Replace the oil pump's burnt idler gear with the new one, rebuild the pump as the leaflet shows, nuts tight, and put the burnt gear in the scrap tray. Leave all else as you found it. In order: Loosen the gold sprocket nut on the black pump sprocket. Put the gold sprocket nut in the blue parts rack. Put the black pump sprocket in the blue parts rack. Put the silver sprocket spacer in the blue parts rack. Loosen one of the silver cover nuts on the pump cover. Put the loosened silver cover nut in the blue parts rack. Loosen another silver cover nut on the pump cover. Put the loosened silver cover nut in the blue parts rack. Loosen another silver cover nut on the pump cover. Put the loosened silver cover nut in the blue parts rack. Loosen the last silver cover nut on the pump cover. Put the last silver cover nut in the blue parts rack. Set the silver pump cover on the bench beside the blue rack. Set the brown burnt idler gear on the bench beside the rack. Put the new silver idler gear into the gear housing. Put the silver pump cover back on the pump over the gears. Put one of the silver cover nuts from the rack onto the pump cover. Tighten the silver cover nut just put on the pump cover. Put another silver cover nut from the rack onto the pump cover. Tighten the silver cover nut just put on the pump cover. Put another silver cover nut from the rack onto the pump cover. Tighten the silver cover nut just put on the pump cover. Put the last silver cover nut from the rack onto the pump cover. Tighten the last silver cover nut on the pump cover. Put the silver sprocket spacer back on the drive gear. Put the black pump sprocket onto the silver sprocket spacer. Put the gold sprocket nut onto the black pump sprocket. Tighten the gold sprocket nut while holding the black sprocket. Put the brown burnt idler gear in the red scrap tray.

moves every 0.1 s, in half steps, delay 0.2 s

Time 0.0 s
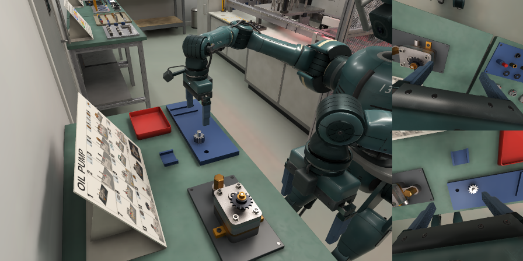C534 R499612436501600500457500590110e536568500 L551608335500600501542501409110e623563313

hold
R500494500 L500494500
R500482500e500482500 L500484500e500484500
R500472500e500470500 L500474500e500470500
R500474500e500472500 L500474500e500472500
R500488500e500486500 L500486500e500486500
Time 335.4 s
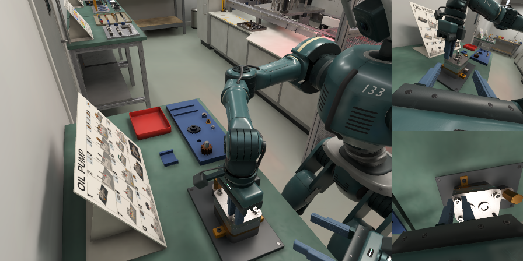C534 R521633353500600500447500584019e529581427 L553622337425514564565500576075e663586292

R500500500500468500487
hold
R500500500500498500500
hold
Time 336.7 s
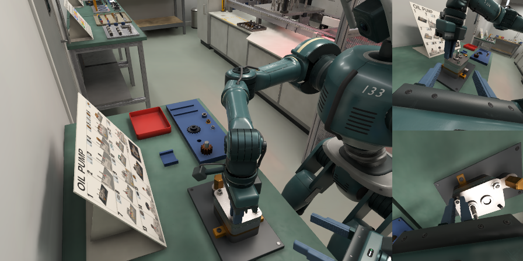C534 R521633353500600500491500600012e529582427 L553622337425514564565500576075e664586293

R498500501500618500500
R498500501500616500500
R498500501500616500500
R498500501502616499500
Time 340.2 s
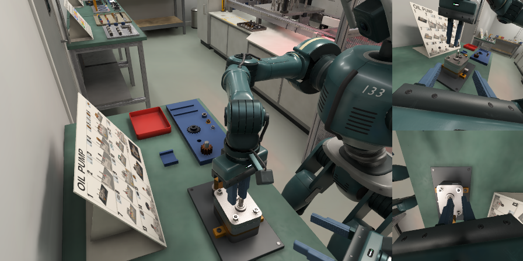C534 R521617357500600500420500440020e528573431 L553622337425514564565500576075e664586293

R493494632501416502500
R493496632500416500500e475504628
R490500636503416501500e488496632
R492504635503414501500e500504632
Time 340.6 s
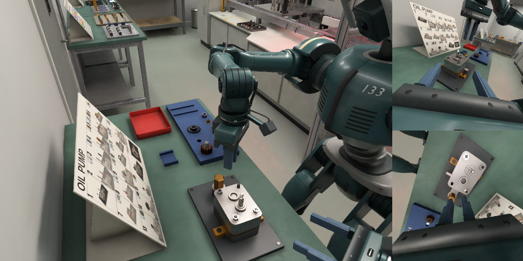C534 R519613386499600499472499404020e517573463 L553622337425514564565500576075e663586292

R492506635502414499500e511512628
R491510633503416501500e523518629
R492514635503418501500e534526625
R492518635503418501500e548528624
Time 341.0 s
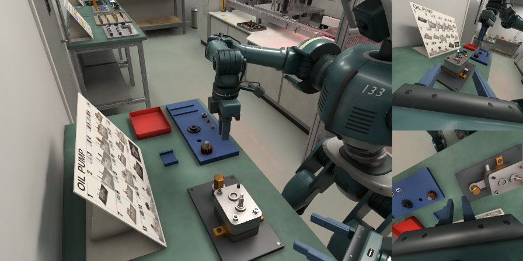C534 R518613412500600499528499404020e517574486 L553622337425514564565500576075e663586293

R491526633503418501500
R491532633504418500500
R492544627504420500500
R495556619503426501503
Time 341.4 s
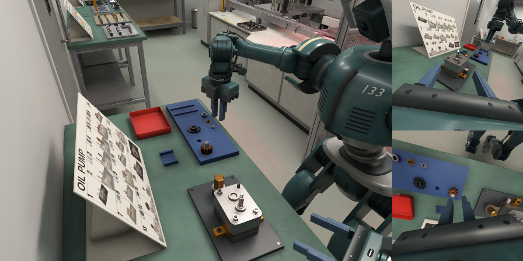C534 R516617441499600499579500439020e528580513 L553622337425514564565500576075e663586293

R494572597502440499500
R496584575502452499500
R498572542503472501500
R498552517503488501500
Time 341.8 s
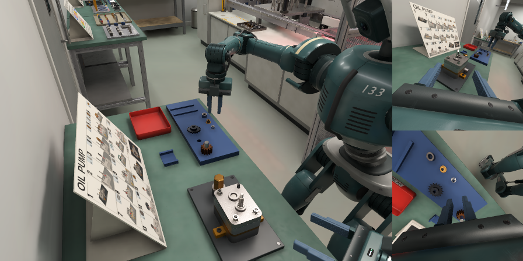C534 R515632468500600499600500493023e550586536 L553622337425514564565500576075e663586293

R499532503
R500520500
R500512500
R500506500
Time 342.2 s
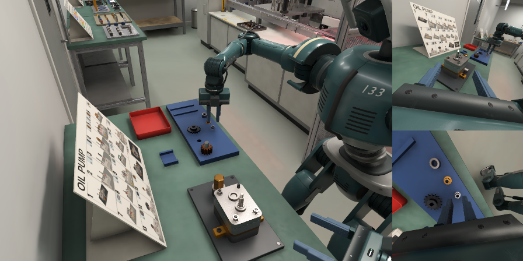C534 R515642472500600500600500503023e551587537 L553622337425514564565500576075e663586293

R500502500
hold
hold
R500514500
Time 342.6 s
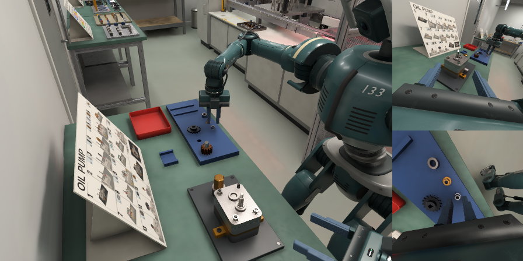C534 R515644472500600500600500503023e552587537 L553622337425514564565500576075e663586293

R498528501
R498528501
R500518500
R502510499
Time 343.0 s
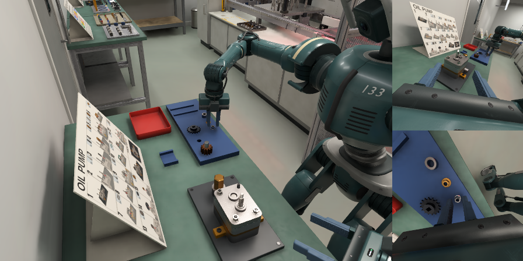C534 R515648472500600500600500502023e551587537 L553622337425514564565500576075e663586293

R500506500
hold
hold
R500500500500500500483
